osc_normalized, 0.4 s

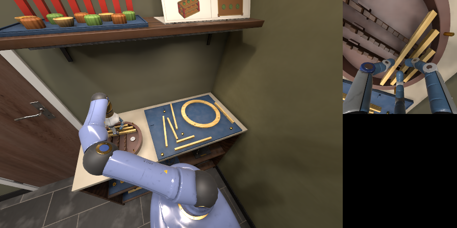R 542 310 918, 0 1 -100, 100 -4 0, 27, tips 0 -21 147, 18 11 147, -19 11 147. Base. Camera 15 125 1531, 65 -23 -73, -33 -94 0

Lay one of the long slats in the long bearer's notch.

[-0.086, -0.334, 0.120, -0.006, 0.000, 0.423, 0.63, 0.000, 0.000, 0.000, 0.000, 0.000, 0.000, 0.000, 0.000, 0.000, 0.000, 0.000, 0.000]
